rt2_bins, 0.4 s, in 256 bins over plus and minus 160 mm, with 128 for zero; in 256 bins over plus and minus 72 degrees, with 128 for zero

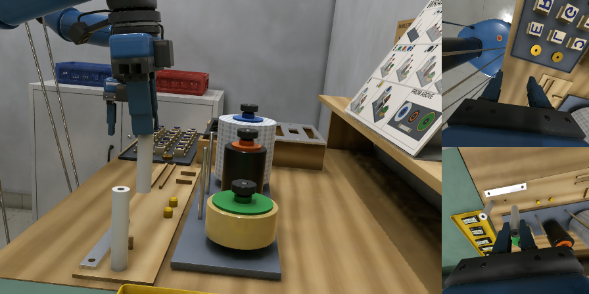R 388 -283 184, 14 -1 -99, 1 100 -1, 21. L 247 106 83, -1 1 -100, 99 10 -1, 52. Base. Camera 525 -860 303, -5 97 -24, 99 7 8

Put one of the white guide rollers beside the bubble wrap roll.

0 137 176 156 128 128 128 255 128 128 128 128 128 128 114 128 128 128
